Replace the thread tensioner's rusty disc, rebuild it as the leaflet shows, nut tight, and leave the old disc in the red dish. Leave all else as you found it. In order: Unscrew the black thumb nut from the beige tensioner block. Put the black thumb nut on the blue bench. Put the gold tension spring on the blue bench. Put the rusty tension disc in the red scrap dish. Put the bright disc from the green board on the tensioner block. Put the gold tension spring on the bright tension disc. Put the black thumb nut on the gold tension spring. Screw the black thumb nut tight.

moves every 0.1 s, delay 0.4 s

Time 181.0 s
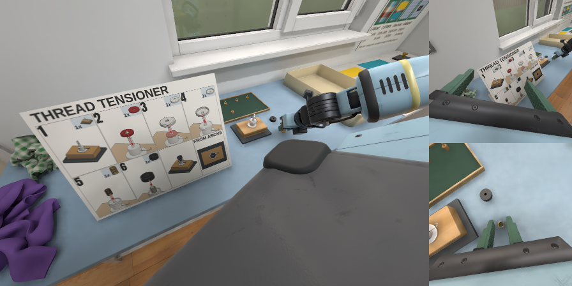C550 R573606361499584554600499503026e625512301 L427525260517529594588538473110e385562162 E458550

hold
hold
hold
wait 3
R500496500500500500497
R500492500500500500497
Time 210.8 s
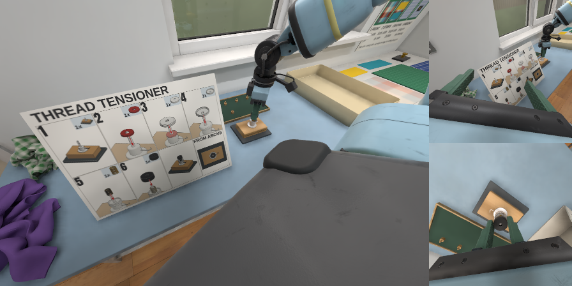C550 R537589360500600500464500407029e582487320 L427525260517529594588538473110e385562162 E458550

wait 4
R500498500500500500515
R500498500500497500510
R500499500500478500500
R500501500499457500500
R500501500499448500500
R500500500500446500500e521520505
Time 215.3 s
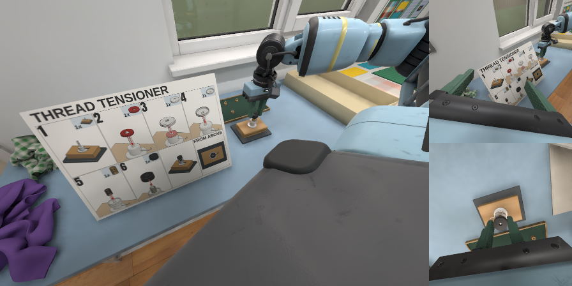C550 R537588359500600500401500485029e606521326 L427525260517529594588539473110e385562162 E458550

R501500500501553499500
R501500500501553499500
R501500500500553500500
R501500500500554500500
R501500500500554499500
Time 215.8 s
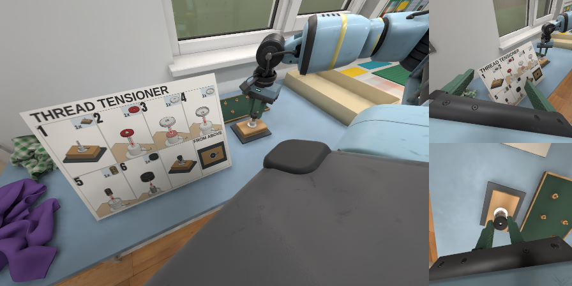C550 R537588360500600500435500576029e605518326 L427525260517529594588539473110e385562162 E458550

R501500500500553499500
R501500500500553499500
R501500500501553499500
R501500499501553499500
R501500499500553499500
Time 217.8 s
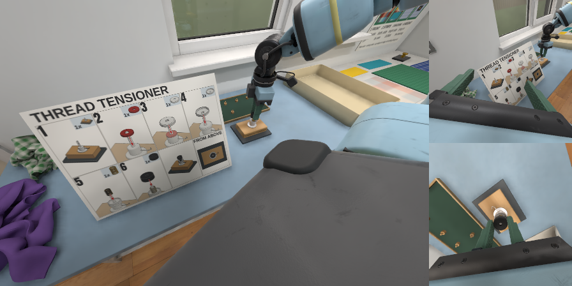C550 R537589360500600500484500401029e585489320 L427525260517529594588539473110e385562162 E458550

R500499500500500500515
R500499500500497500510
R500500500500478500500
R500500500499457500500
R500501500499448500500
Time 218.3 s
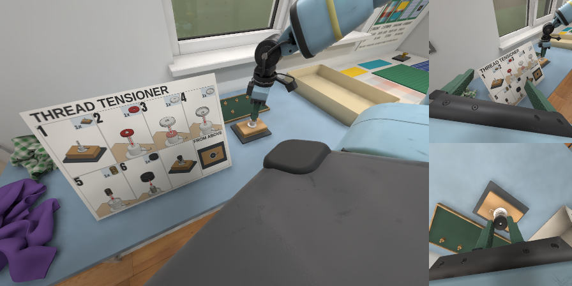C550 R537589360500600500467500406030e584488320 L427525260517529594588539473110e385562162 E458550

R500501500500446500500
R500500500500446501500e519521505
R500500500499446501500
R500501500500446500500
R500501500500446500500
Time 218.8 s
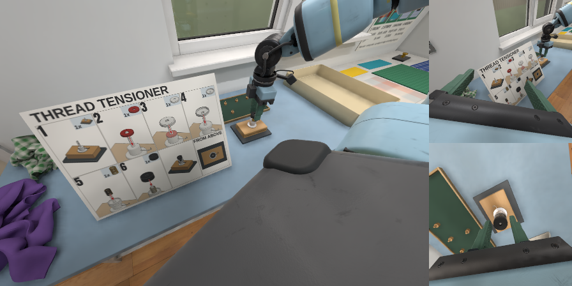C550 R537589360500600500548500412039e591495322 L427525260517529594588538473110e385562162 E458550

R500500500500446500500
R500500500500446500500
R500500500499446501500
R500501500499446500500
R500501500500445500500
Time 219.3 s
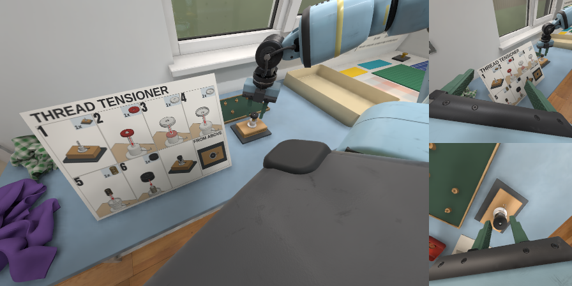C550 R537589360500600500599500484039e599505324 L427526260517529594588538473110e385562162 E458550

R499500500500445501500
R500500500499446500500
R500500500499446500500
R500500500500446500500
R500500500500446501500
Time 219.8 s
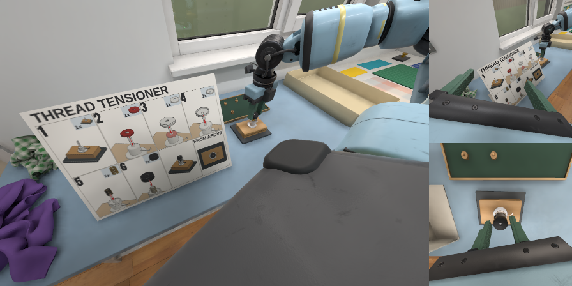C550 R537589360500600500565500576039e603512325 L427526260517529594588538473110e385562162 E458550

R500501500499446501500
R500501500499446500500
R500500500500445500500
R500500500500446500500
R500500500499446500500
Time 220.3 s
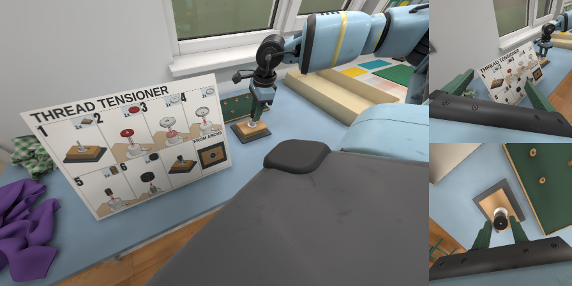C550 R537589360500600500470500595039e604517326 L427525260517529594588539473110e385562162 E458550

R500500500499445500500
R500500500499446501500
R500500500500446501500
R500500500500446500500e502508501
R500500500500449500485
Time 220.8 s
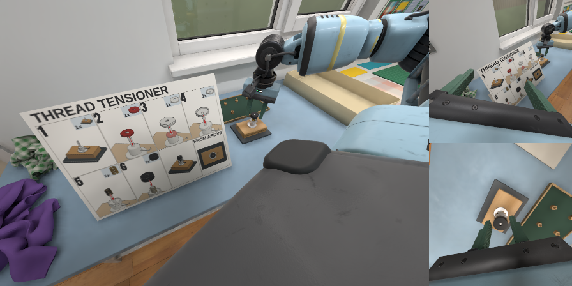C550 R537589360500600500403500523039e605520326 L427525260517529594588539473110e385562162 E458550

R500501500499468500500
R500500500500488500500
R500500500500501500500
R500500500500511500500
R500500500500528500494
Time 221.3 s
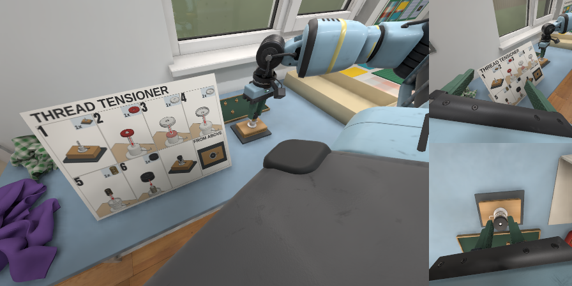C550 R537589360500600500420500440030e606523327 L427525260517529594588539473110e385562162 E458550

R500500500500544500500
R500500500500552499500
R500501500501553499500
R500501500501553499500
R500501500501554499500
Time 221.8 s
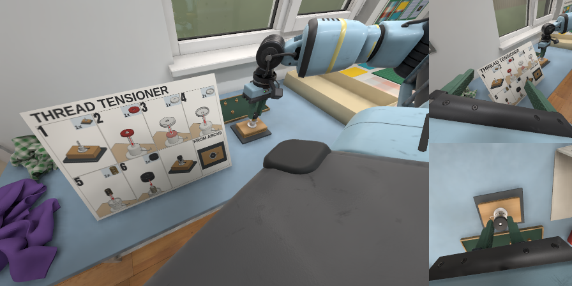C550 R537589360500600500404500473029e606522327 L427526260517529594588538473110e385562162 E458550

R500501500500554500500
R501501500500553500500
R501501500500553499500
R500501500500553499500
R500501500500553499500
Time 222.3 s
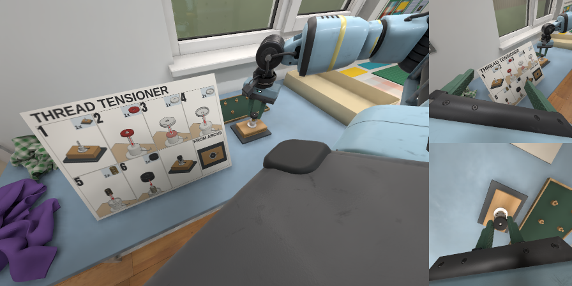C550 R537589360500600500426500567029e605519326 L427526260517529594588539473110e385562162 E458550

R500501500500554499500
R501501500501554499500e498495499
R501501500501554499500
R501501500501553500500
R500501500500553500500
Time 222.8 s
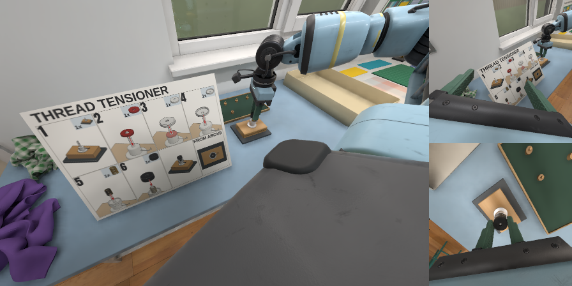C549 R537589360500600500516500599029e603515326 L427526260517529594588539473110e385562162 E458550

R500501500500553499500
R500501500500553499500
R501501499500554499500
R501501499500554499500
R500501499500553499500
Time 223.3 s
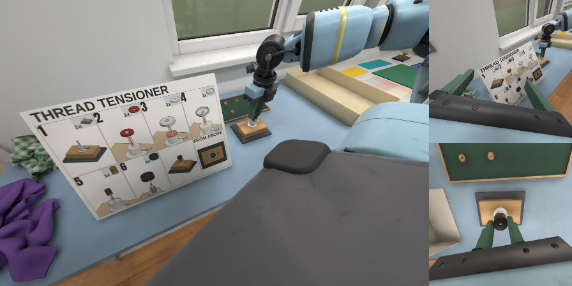C549 R537589360500600500592500540029e602510325 L427525260517529594588539473110e385562162 E458550

R500501500500553499500
R500501500500553499500
R501501499500553499500
R501501499500553499500
R500501499500554499500
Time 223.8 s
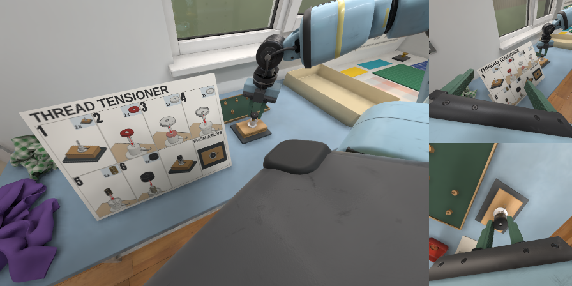C549 R537589360499600500582501443029e598503324 L427525260517529594588539473110e385562162 E458550

R500501500500554499500
R500501500500550499500
R501501500500531499500
R501501500499511500500
hold
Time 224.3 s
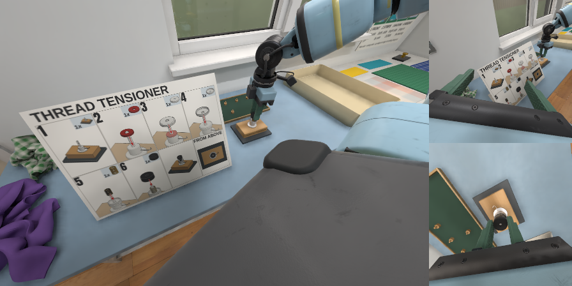C549 R537589360500600500497500400029e589493321 L427525260517529594588539473110e385562162 E458550

hold
R500500500500500500500
hold
hold
hold
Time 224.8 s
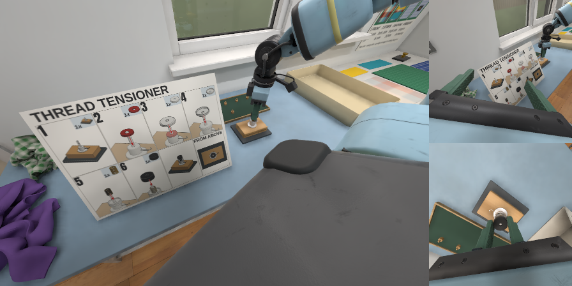C550 R537589360500600500468500405029e586490321 L427525260517529594588538473110e385562162 E458550

R501501500500500500514
R501501500500496500510
R501501500500477500500
R500500500500457500500
R500500500500448500500
R500500500500446500500
R499500500500446500500
R499500500499446500500
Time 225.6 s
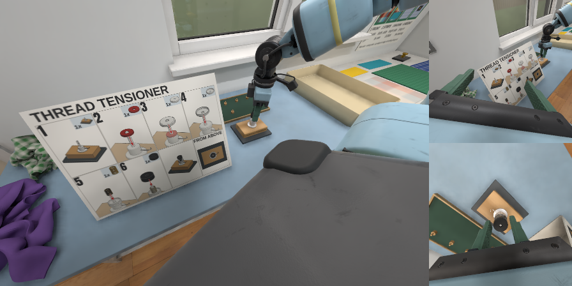C550 R537589360500600500501500400039e590493321 L427525260517529594588539473110e385562162 E458550

R500500500499446500500
R501500501500446500500
R500500500500445501500
R500500500500445501500
R500500500500446500500
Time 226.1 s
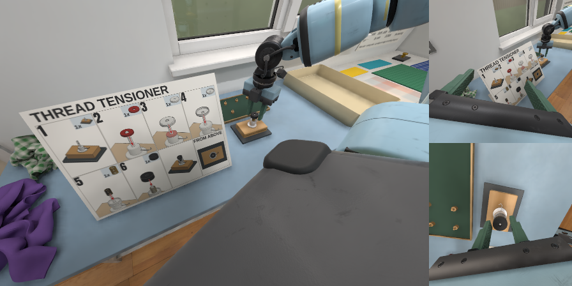C550 R537589359500600500586499448039e597502324 L427525260517529594588538473110e385562162 E458550

R500500500500446500500
R500500500499446500500
R500500500499445500500
R500501500499445500500
R500500500499446501500
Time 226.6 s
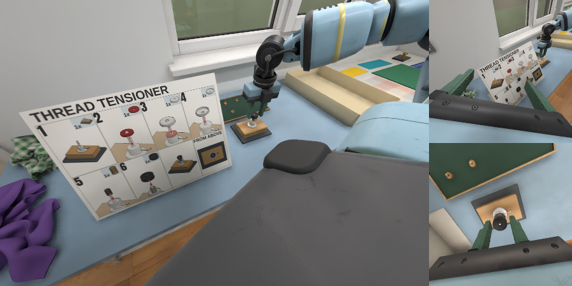C550 R537589360500600500584500555039e602510325 L427525260517529594588538473110e385562162 E458550

R500500500500446501500
R500500500500446501500
R500500500500446500500
R500500500500446500500
R500500500499446500500e502510502
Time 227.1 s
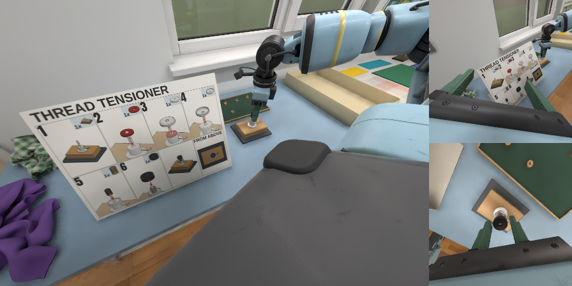C550 R537589360500600500497500600039e604516326 L427525260517529594588539473110e385562162 E458550

R500500500499446500500
R500500500500445500500
R500500500500445500500
R500500500499446500500
R500500500499446500500
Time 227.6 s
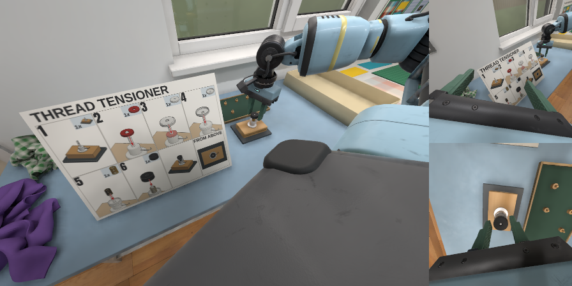C550 R537589360500600500413500549039e605520326 L427525260517529594588539473110e385562162 E458550

R500500500499446501500
R500500500499449501485
R500500500500468500500
hold
R500500500500502500500
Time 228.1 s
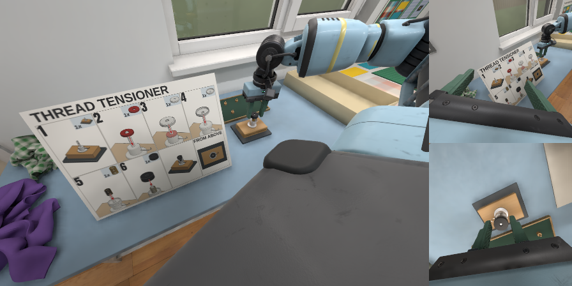C550 R537589360500600500408500461039e606522326 L427525260517529594588538473110e385562162 E458550

R500500500500510500500
R500500500500528500500
R500500500500545500500
R500501501501553499500
R501501501501556499500e499497500
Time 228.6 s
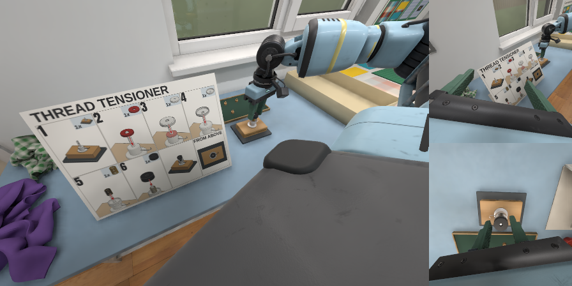C550 R537589360500600500419500442032e606523327 L427525260517529594588539473110e385562162 E458550

R501501501501556499494
R501501501500555499500
R501501501500555500500
R501501501501555499500
R501501501501555499500
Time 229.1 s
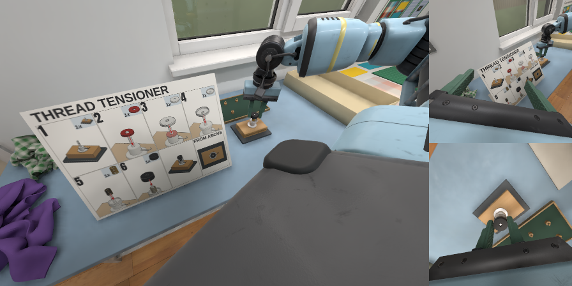C549 R537589360500600500405500532029e606521327 L427525260517529594588538473110e385562162 E458550

R501501500501555499500
R501501500500556499500
R502501500500556499500
R502501500500555499500
R502502500500555499500e497493499
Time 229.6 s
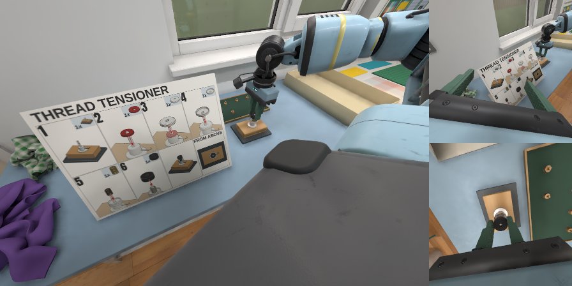C550 R537589360500600500488500599029e604517326 L427525260517529594588538473110e385562162 E458550

R501502500500555499500
R501502500500555499500
R501502499500555499500
R501502500501556499500
R501502500501556499500
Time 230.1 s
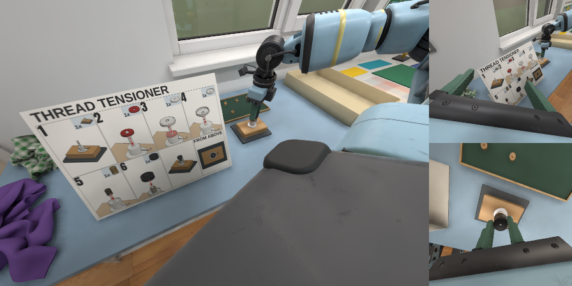C549 R537589360499600500572501569029e603513325 L427525260517529594588538473110e385562162 E458550

R501502500500556499500
R501502500500556499500
R501502500500556499500
R501501500500556499504
R501501499500552499490
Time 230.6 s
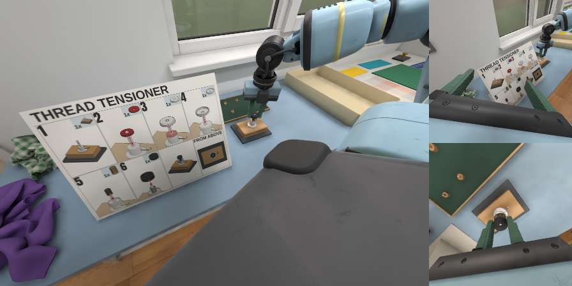C549 R537590360499600500593501464030e599506324 L427525260517529594588539473110e385562162 E458550

R500500500500533499500
R500500499499514499500
R500500500500507500500
R501501500500507500500e501501500
R501501500500505500500
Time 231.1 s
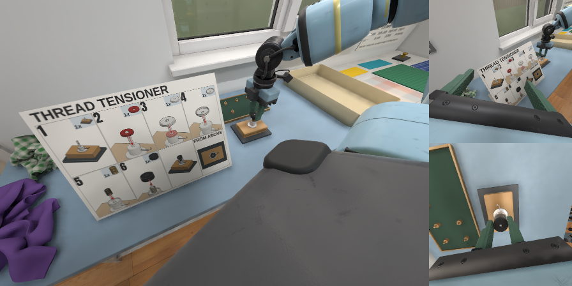C550 R537590360500600500541500409030e594498323 L427525260517529594588538473110e385562162 E458550

hold
hold
R500501500500501500514
R500501500500501500510
R500500500
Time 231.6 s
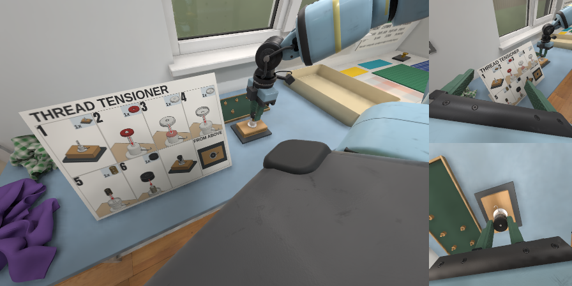C550 R537590360500600500533500406029e594498323 L427525259517529594588538473110e385562162 E458550

hold
hold
hold
hold
R499500500
hold
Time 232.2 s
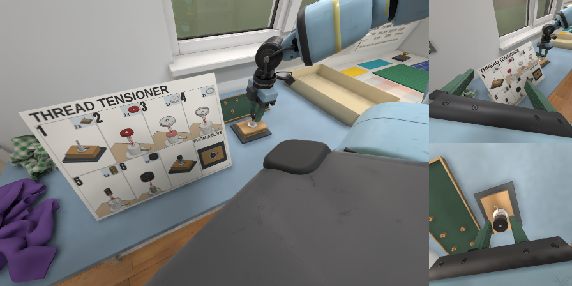C550 R537590360500600500532500405039e594498323 L427525260517529594588539473110e385562162 E458550

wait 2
R500496500
R500491500
R500485500
R500482500
R502481501503497501500
R505480503506492502527
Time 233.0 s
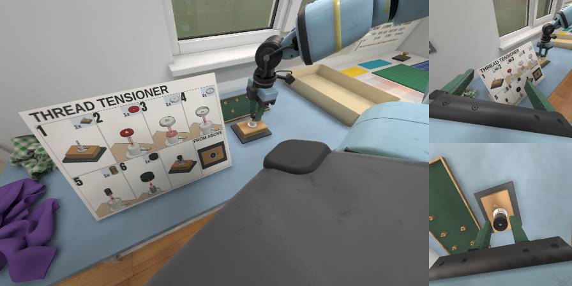C550 R537587359500600500532500405039e594497322 L427525260517529594588538473110e385562162 E458550

R513478504509489502500
R520478505510487502500
R524480505511486503500
R527483506511486503500
R529485507512486503500
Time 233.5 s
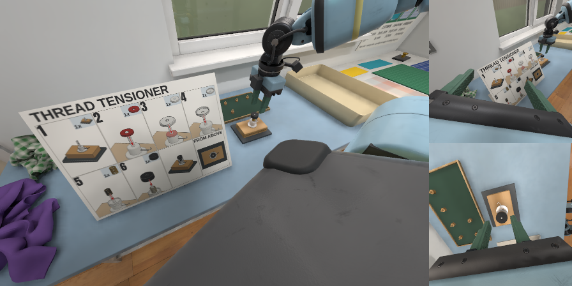C550 R540577361497600508541509409057e600494315 L427525259517529594588538473110e385562162 E458550

R529487507512486503500
R528489507511487503500
R526491507509488502500
R520493507507491501500
R512495505505494501500
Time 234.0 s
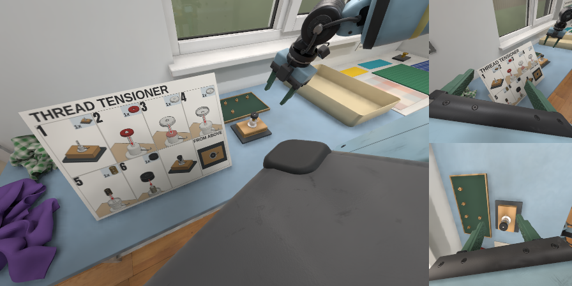C550 R555568364486595528561530427066e617496299 L427525259517529594588538472110e385562162 E458550

R506498503
hold
R500500500500500500500
hold
hold
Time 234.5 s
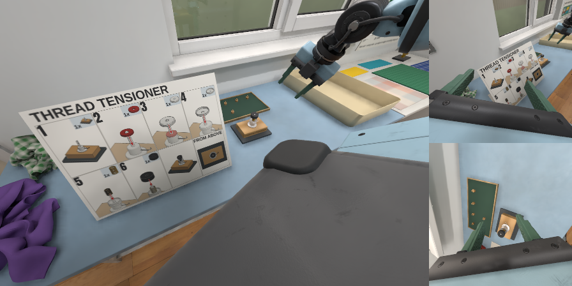C550 R564565367478591536570540441066e624499290 L427525260517529594588538473110e385562162 E458550

hold
hold
hold
hold
hold
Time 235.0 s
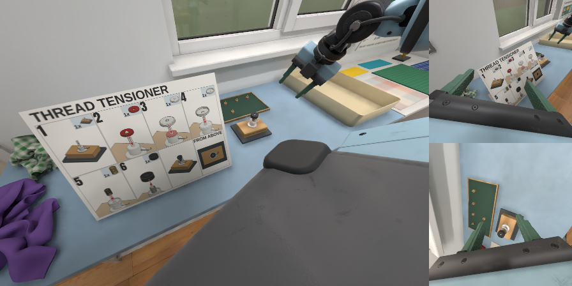C550 R564565367478591536570540441066e624499290 L427525260517529594588539473110e385562162 E458550

hold
hold
hold
hold
hold
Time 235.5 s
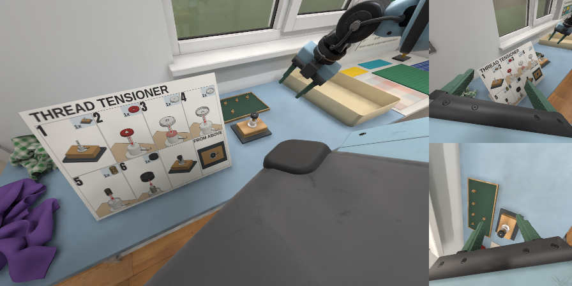C550 R564565367478591536570540441066e624499290 L427525260517529594588539473110e385562162 E458550

done
